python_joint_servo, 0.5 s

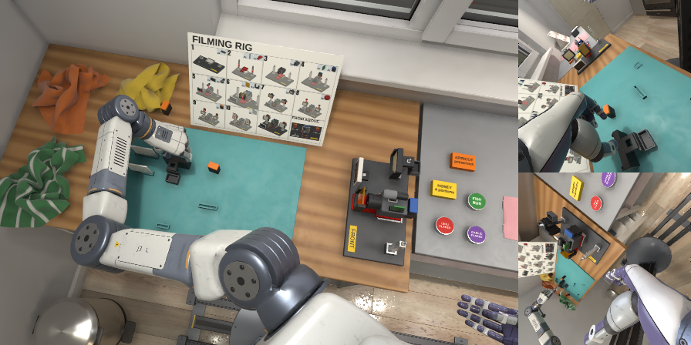R joints 39 64 -60 111 -58 65 -100, 365 -130 278, -47 88 4, 19 15 -97, 96, tips 15 -12 123, 21 106 124, 4 106 125, -13 107 122, -28 104 102. L joints -51 42 57 77 100 -91 -108, 128 623 124, 1 0 -100, -58 81 -1, 26, tips 15 -18 124, 15 -75 125, 6 -44 74, -10 -40 66, -21 -39 60. Torso joints 903. Base. Camera 38 188 1139, 21 23 -95, 74 -68 0
right.servo_j([0.680, 1.125, -1.041, 1.939, -1.012, 1.132, -1.744])
right.gripper.move(0.096)
right.move_thumb(0.015, -0.012, 0.123)
right.move_index(0.021, 0.106, 0.124)
right.move_middle(0.004, 0.106, 0.125)
right.move_ring(-0.013, 0.107, 0.122)
right.move_little(-0.028, 0.104, 0.102)
left.servo_j([-0.886, 0.732, 0.993, 1.344, 1.739, -1.580, -1.885])
left.gripper.move(0.026)
left.move_thumb(0.015, -0.018, 0.124)
left.move_index(0.015, -0.075, 0.125)
left.move_middle(0.006, -0.044, 0.074)
left.move_ring(-0.010, -0.040, 0.066)
left.move_little(-0.021, -0.039, 0.060)
torso.move(0.903)
base.move(0.000, 0.000, 0.000)

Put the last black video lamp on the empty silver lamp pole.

left.servo_j([-0.856, 0.760, 0.950, 1.216, 1.715, -1.594, -2.013])
left.gripper.move(0.025)
left.move_middle(0.006, -0.043, 0.073)
left.move_ring(-0.010, -0.040, 0.065)
